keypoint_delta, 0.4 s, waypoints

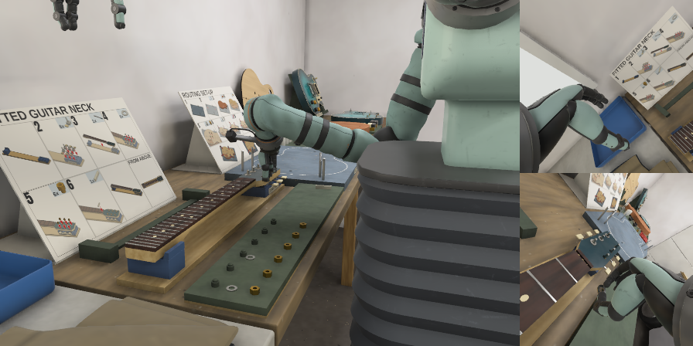R 20 274 1036, 0 100 0, 23 0 97, 5, tips 15 25 91, 15 48 92, 5 37 55. L -227 -60 630, 0 100 0, 94 0 -34, 70, tips 12 2 105, 18 -80 105, 3 -81 105. Base. Camera 329, 0 24 97, 100 0 0

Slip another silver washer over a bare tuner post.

R497484525506499506493499498t501505498i501495498m500500500 L500500500500500500500500500t500500500i500500500m500500500 B500500500
